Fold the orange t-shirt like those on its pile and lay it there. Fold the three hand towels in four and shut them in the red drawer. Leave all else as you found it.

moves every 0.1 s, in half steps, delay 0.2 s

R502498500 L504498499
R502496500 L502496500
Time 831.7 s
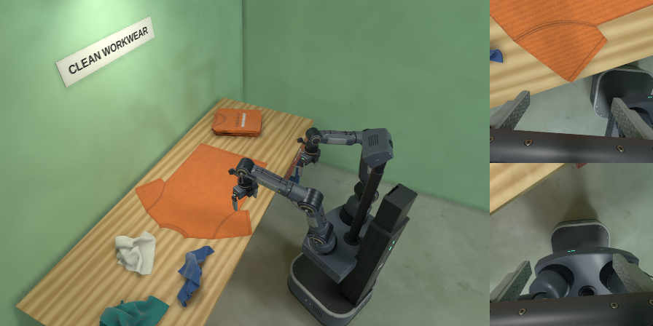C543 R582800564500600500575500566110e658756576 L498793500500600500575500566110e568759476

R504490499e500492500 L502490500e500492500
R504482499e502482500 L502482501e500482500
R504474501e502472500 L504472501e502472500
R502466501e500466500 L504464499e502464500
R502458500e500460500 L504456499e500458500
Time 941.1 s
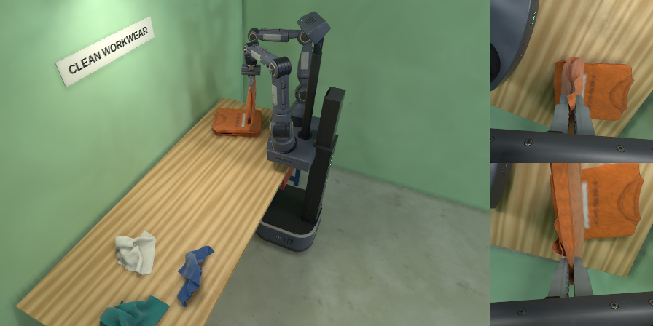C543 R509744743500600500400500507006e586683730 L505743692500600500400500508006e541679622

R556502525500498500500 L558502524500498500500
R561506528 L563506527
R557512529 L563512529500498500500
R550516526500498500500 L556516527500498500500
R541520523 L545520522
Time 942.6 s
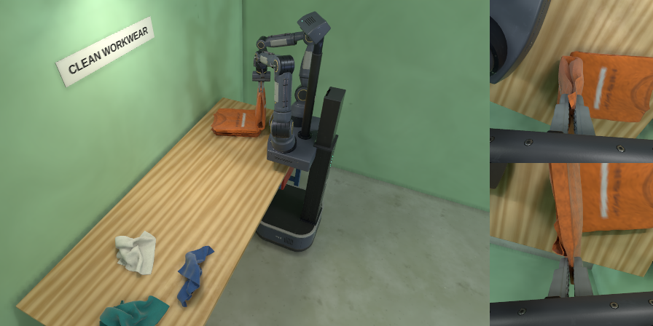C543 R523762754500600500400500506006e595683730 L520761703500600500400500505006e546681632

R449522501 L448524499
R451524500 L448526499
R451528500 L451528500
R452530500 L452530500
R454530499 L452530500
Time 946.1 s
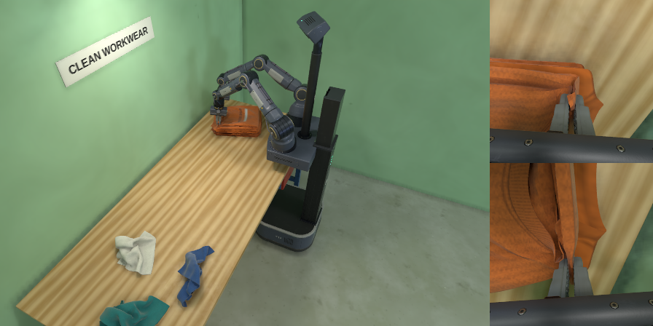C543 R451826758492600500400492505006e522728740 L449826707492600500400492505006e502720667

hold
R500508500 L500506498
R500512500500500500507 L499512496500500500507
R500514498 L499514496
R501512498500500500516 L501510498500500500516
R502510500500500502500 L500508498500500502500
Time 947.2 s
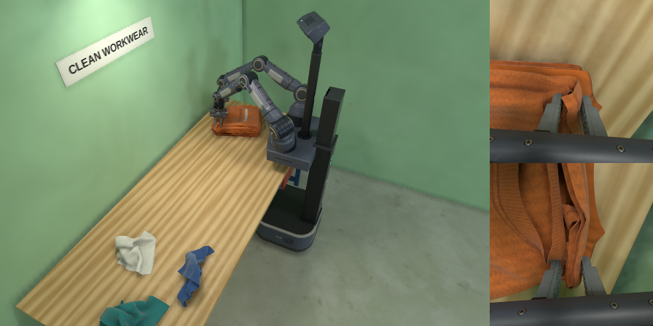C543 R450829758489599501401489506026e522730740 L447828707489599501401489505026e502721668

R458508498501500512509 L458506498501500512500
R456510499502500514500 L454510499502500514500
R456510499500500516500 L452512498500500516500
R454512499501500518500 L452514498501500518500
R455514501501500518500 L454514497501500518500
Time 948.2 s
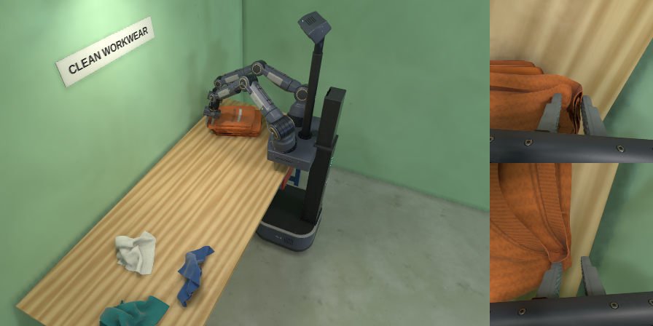C543 R433828759469595502405469505025e518738740 L431827708470595502405470505026e501727671

R516446498 L515450496
L510478498
R501500498
hold
hold
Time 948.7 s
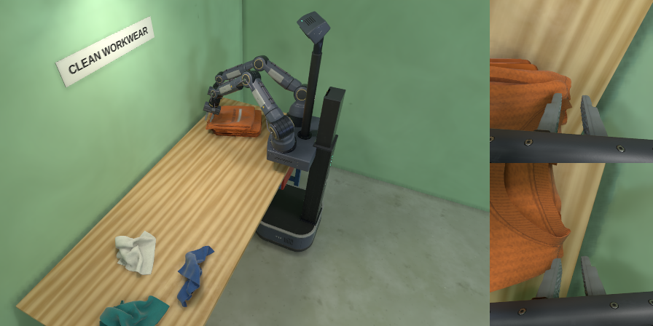C543 R433819759466594502406466505025e522730741 L431819708466594502406466505026e506720670

hold
hold
hold
R502498500
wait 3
R515482496500502500505 L513484493500502498505
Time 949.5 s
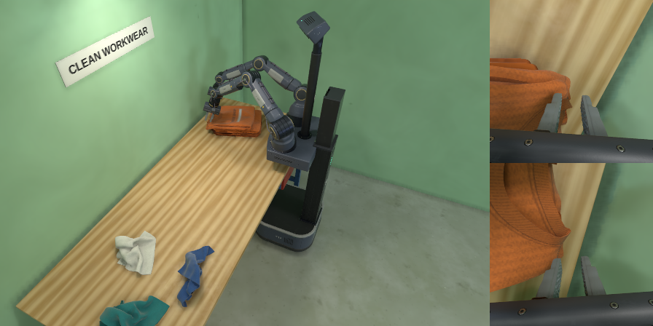C543 R433820759466594502406466505025e522730741 L431819708466594502406466505026e506720670

R532466496500506498500 L526468489500506498500
R548450494499508496500 L539450484501510496500
R558446491499510494509 L546444480501512496509
R565438489500512494500 L552436476499512494500
R571434488500514494504 L556434475499514494513
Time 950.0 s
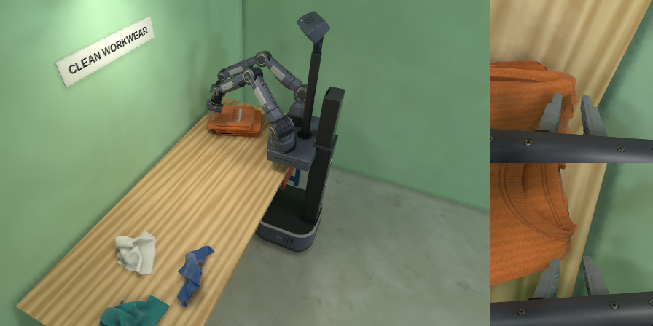C543 R440813758468595503406467509034e526722740 L436812706468595503406468509026e509714667

R571438488498514492500 L555438473498514492500
R569442486498516492506e546444478 L553446472498514492510
R569448486498520492500e545448474 L551452473498518492500
R570452484498522492506e547452474 L550456469496522493503
R570456484496526493500e546458478 L548458463496526493500
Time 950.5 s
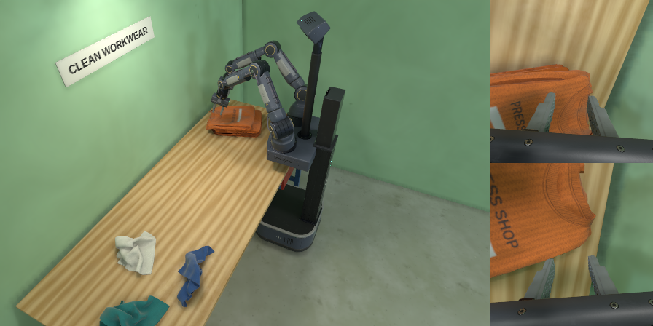C543 R458797756473596506406473522044e539704736 L450797700474596506406473522043e517699656

R570458484496528493506 L545462458496530493503
R568462485496530493500 L539464451496530493500
R568464485496530493506 L536466445496530493503
R570466484494530491500 L534466440494530493500
R572466484494530491507 L534468433494530493503
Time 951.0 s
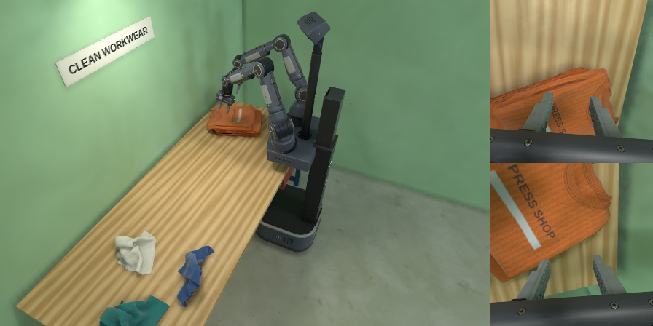C543 R475787752481598508413479545062e552693730 L461787689481598509413479545052e521689641

R570468484496530493500 L530470432496530493500
R568468483496530493506 L528472433496530493503
R567470479496530493500 L527474435496530493500
R567470479496530493506 L527474435494530493503
R564468475496530493500 L527476437495530495500
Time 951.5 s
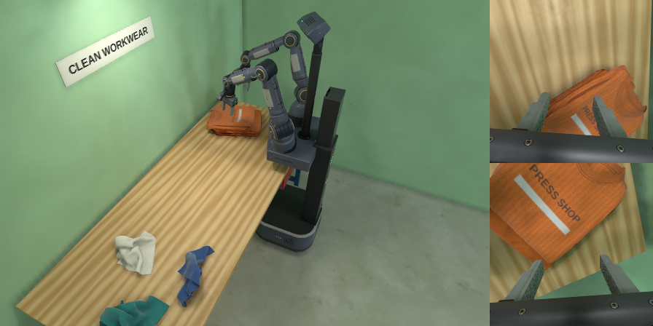C543 R493779748489599508427486567075e566686727 L469780673490599509428486568058e524683622

R562468476495530495504 L528478441495530495504
R561468472493530498500 L526478442495530495500
R559470471494530501505 L525478444495530497503
R557472471496530501500 L523480445496530499500
R557472471496530501505 L523482445496530499503
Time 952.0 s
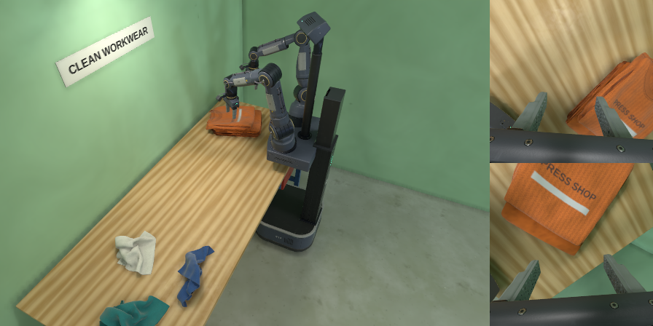C543 R509771742494600506448492585090e582682726 L475774658496600507448492585068e528681606

R556472469494530501500 L523482445496530499500
R556472469495532503505 L521482445496530499503
R556472467495532503500 L521484447496530499500
R555472465494530501505 L519484446496530499503
R555472465494530501500 L519484444496532499500
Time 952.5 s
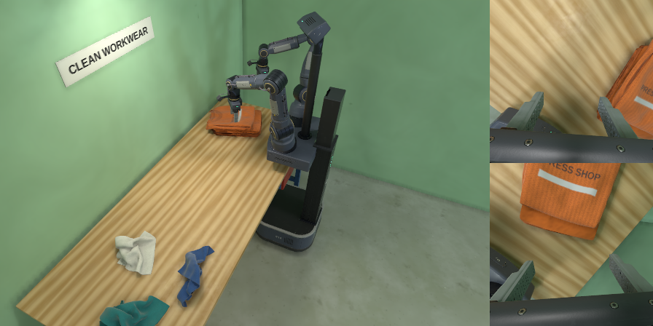C543 R522764734493600504474494596100e600683728 L481769644498600504473495596074e533682591

R553474466494530501503 L517486444495530497500
R545478468496526501500 L514488451496526499500
R538482472496522501500 L512490460498522499504
R529486478496518501500 L509494469498518499500
R521490484498512500500 L507496478498512499500
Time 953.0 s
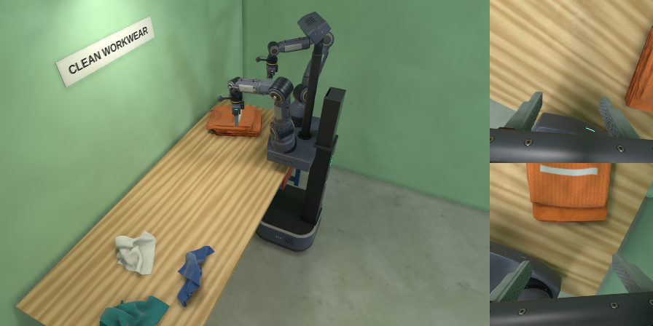C543 R535757726492600502499498600108e616689732 L485766630499600501499499600081e539685579

R510494491498506500500 L503498489498506500500
hold
R502500500
hold
hold
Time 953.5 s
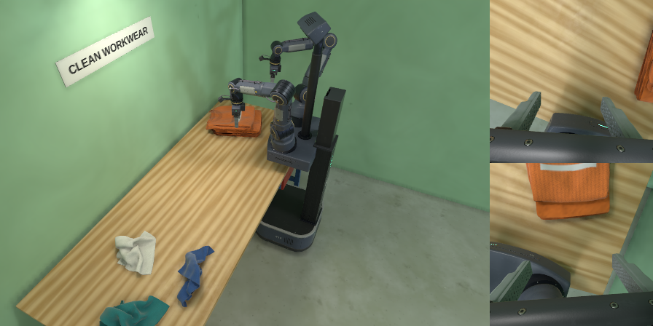C543 R539756723491600500507500600108e621691734 L486765626500600500506500600081e541687575

hold
hold
L500498502
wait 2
L502500500
hold
R492504500
R476514502
R458528505501500498500
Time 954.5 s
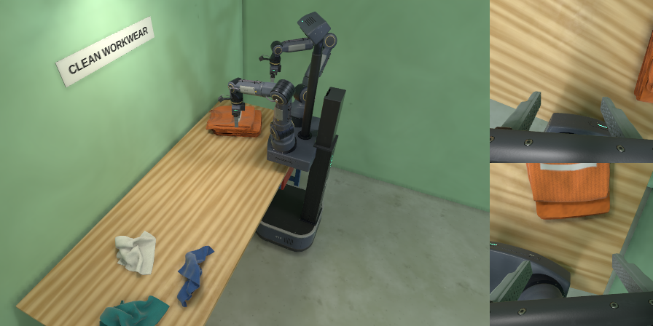C543 R539756723491600500506500600108e621691734 L485765627500600500506500600081e541687575

R444540506501500496500
R433550505499500496500
R429556506500500498500
R432560507500500498500
R436564506500498498500
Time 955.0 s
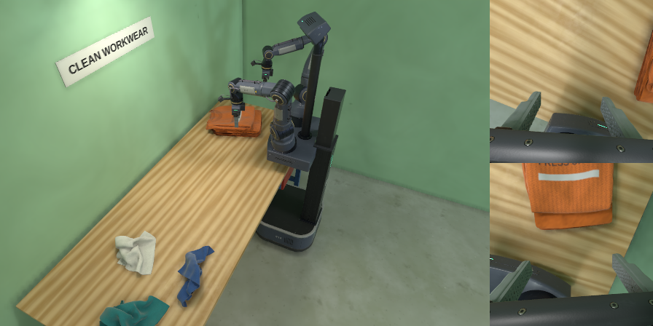C543 R525765724494600500506500600108e606685730 L485765627500600500506500600081e541687575

R440566507500498498500e397492475
R446568508501500498500
R450570507501500498500
R453572504500500498500
R457574503500500498500
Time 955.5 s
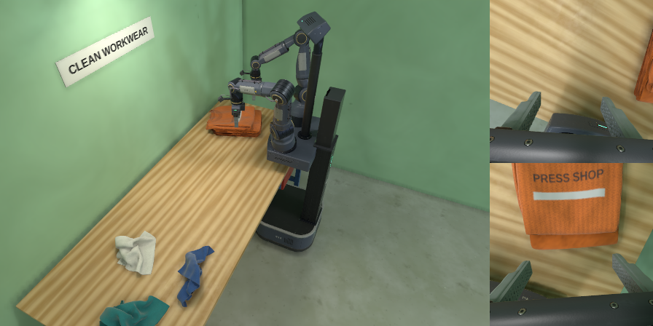C543 R510782726497600500506500600108e580682724 L485765627500600500506500600081e541686575

R465574501500500498500
R469578502
R474578503
R480576503
R485570500500500500500
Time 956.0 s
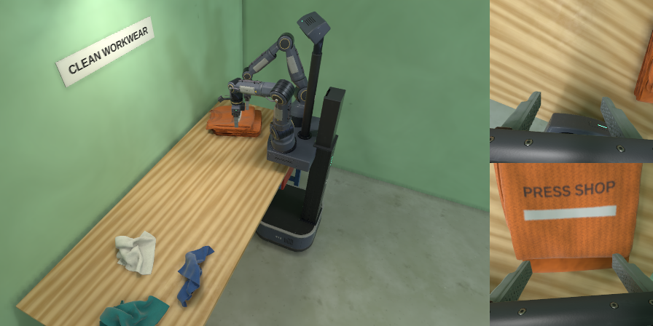C543 R499802727500600500506500600108e557687722 L485765627500600500506500600081e541687575

R489558499
R492544500
R496526501
R500512500
hold
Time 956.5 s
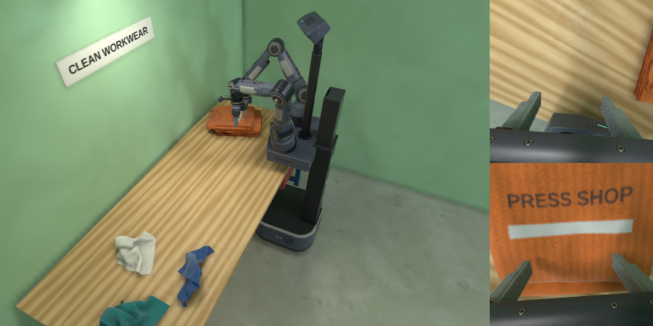C543 R496818727500600500506500600108e543695722 L485765627500600500506500600081e541687575

hold
hold
R502506501
R502514501
R502524501
R502528500
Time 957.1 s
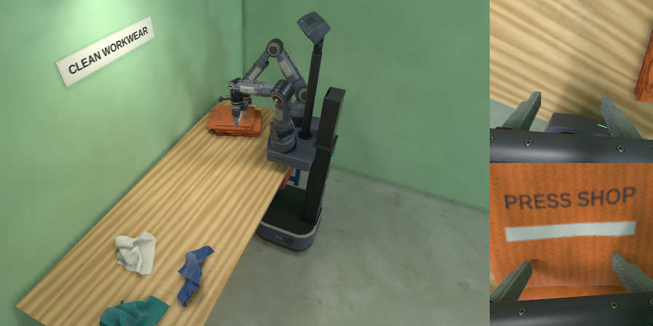C543 R495819727500600500506500600108e541697722 L485765627500600500506500600081e541687575

R502532500
R502534500
R502526500
R502516500
hold
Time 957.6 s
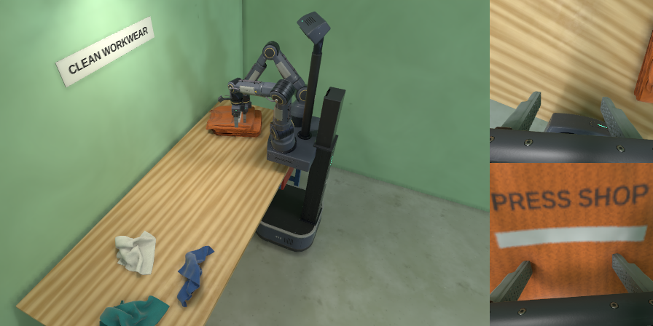C543 R495827727500600500506500600108e536701723 L485765627500600500506500600081e541687575

hold
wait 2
R506502500
R511502501
R515502500
R516502500
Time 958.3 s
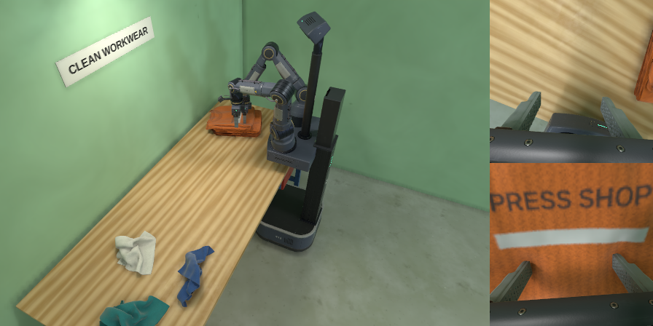C543 R496828727500600500506500600108e535702723 L485765627500600500506500600081e541687575

R519502501
R521502501
R521502501
R519502501
R517502502
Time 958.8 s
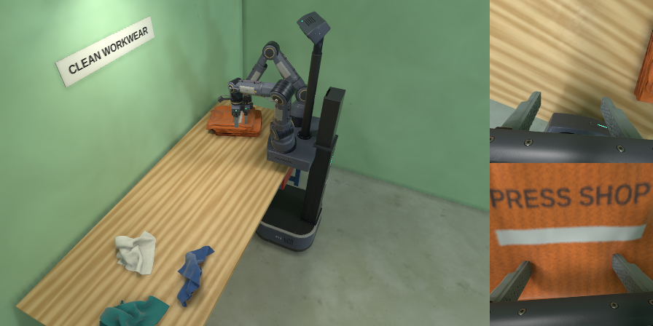C543 R498829727499600500505500600108e536701723 L485765627500600500506500600081e541687575

R513502503
hold
hold
hold
hold
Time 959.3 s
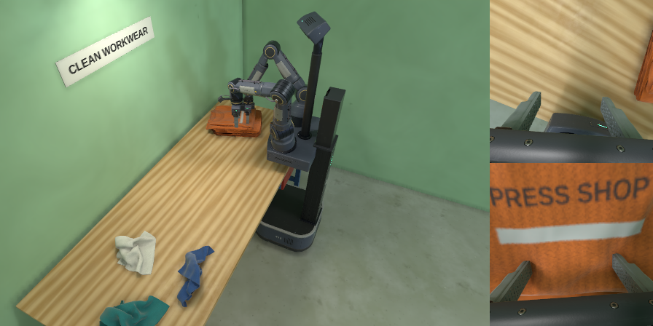C543 R501829727499600500506500600108e537700724 L485765627500600500506500600081e541687575

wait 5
R506484500
R506466500500500500497
R502442501500498500496
R500426502500496500490
R500418508500490500500
R502416516500486500484
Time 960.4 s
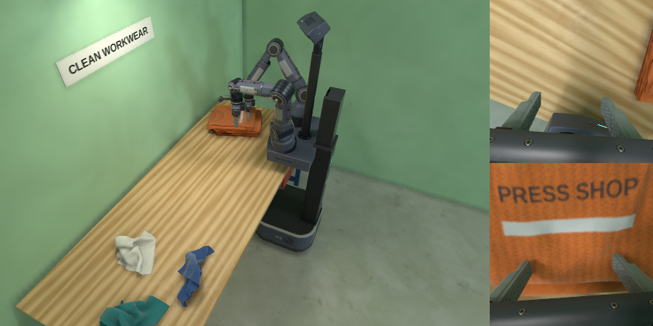C543 R501820727499600500505500600108e542696723 L485765627500600500506500600081e541687575

R504418522500484500500
R503420526500484500487
R503428526501482498500
R499432527501480498484
R494440526500476500500
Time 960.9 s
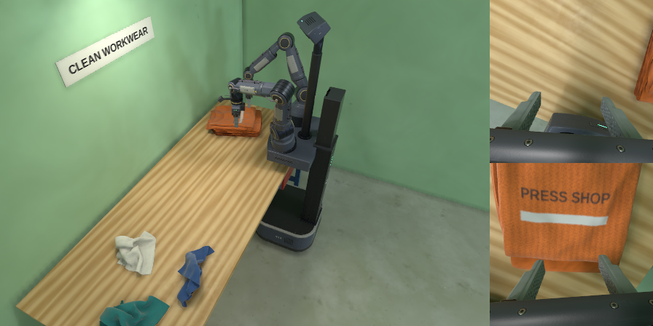C543 R501800732499600500492500600072e558688726 L485765627500600500506500600081e541687575

R490446527500476500492
R491460523500480500500
R493476514500488500500
R498490507500494500500
hold
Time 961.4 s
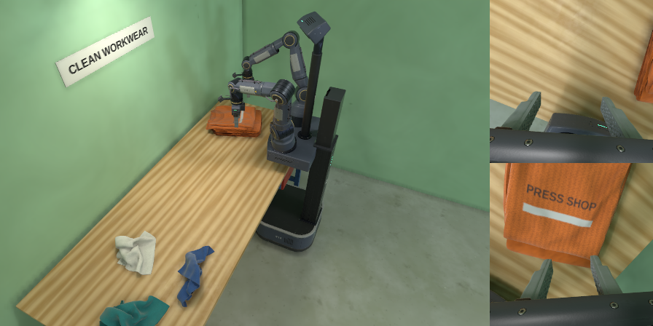C543 R499787738500600500473500596050e565686728 L485765627500600500506500600081e541687575

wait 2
R502498500
B496500500
B485498501
B469497501
B455496501
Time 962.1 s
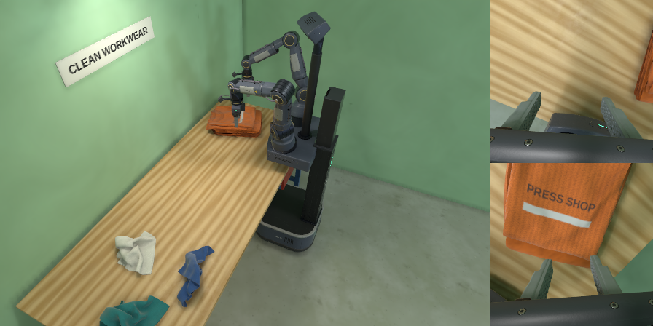C543 R499786739500600500472500596050e565686728 L486766627500600500506500600081e541687575

B446495502
B443494502
B446495502
B452496501
B465497501
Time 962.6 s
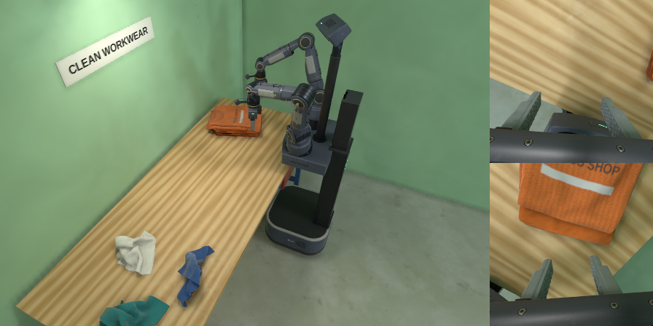C543 R523785730500600500471500596050e587686721 L510765618500600500506500600081e563687567

B481498501
hold
hold
hold
hold
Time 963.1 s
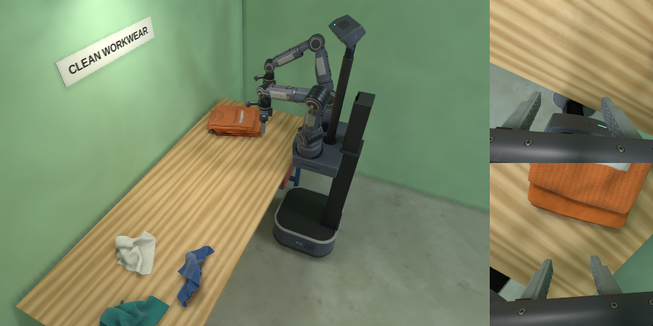C543 R534786726500600500471500596050e600686716 L522765614500600500505500600081e578686563

hold
hold
hold
R502500510502496501500 L508504516498506500503
R503500520505492503500 L517508535495512503495
